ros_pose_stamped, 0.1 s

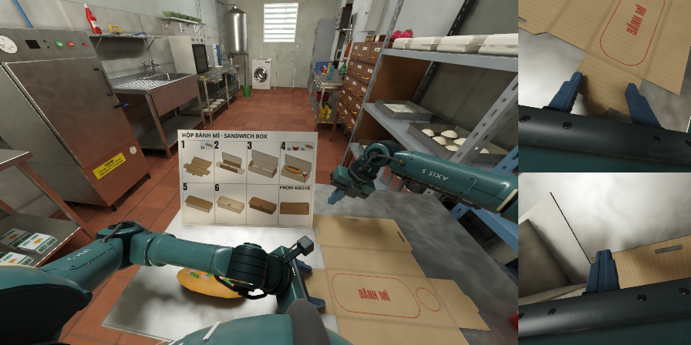R 555 -131 880, 8 32 -94, -3 -94 -33, 0. L 302 -68 837, 26 -65 -71, -93 -37 0, 62. Base. Camera 112 20 1297, 78 17 -60, 21 -98 0
right_pose: {position: {x: 0.5550, y: -0.1309, z: 0.8802}, orientation: {x: -0.985, y: 0.023, z: -0.036, w: 0.165}}
right_gripper: {position: 0.0000}
left_pose: {position: {x: 0.3015, y: -0.0682, z: 0.8369}, orientation: {x: 0.765, y: -0.520, z: 0.315, w: 0.213}}
left_gripper: {position: 0.0624}
base: {forward: 0.0000, left: 0.0000, turn_left: 0.000}

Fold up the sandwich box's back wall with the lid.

right_pose: {position: {x: 0.5602, y: -0.1309, z: 0.8522}, orientation: {x: -0.985, y: 0.023, z: -0.034, w: 0.165}}
left_pose: {position: {x: 0.3015, y: -0.0678, z: 0.8163}, orientation: {x: 0.775, y: -0.520, z: 0.297, w: 0.202}}
left_gripper: {position: 0.0625}
